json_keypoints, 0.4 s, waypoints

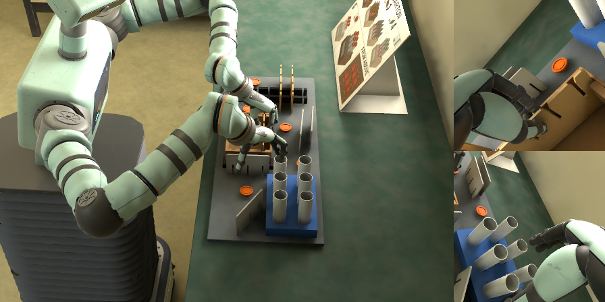R 533 -258 214, 0 0 -100, 86 51 0, 81, tips 13 -10 103, 18 89 104, 3 90 105. L 540 0 80, 6 -3 -100, -100 2 -6, 1, tips 13 -32 105, 20 -46 106, 6 -46 105. Base. Camera 544 -1227 1146, -6 73 -68, 100 7 -2
{"right": {"points": [533.4, -258.3, 334.1, 490.2, -284.2, 214.1, 576.7, -232.8, 214.0], "thumb": [12.8, -10.5, 103.3], "index": [17.8, 89.1, 104.2], "middle": [3.5, 89.7, 105.3]}, "left": {"points": [532.7, 4.1, 199.5, 529.4, 0.6, 79.1, 550.4, 0.3, 80.4], "thumb": [13.3, -32.2, 104.7], "index": [20.3, -45.9, 105.6], "middle": [6.0, -45.6, 105.3]}, "base": [0.0, 0.0, 0.000]}

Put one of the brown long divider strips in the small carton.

{"right": {"points": [533.4, -258.3, 334.2, 490.2, -284.1, 214.2, 576.7, -232.7, 214.1], "thumb": [12.6, -10.3, 103.3], "index": [17.8, 89.0, 104.3], "middle": [3.4, 89.6, 105.3]}, "left": {"points": [533.3, 7.8, 234.0, 524.9, 4.4, 113.3, 556.3, 3.9, 115.2], "thumb": [13.2, -26.5, 104.6], "index": [20.2, -52.4, 105.4], "middle": [5.9, -52.2, 105.1]}, "base": [0.1, -0.2, 0.000]}
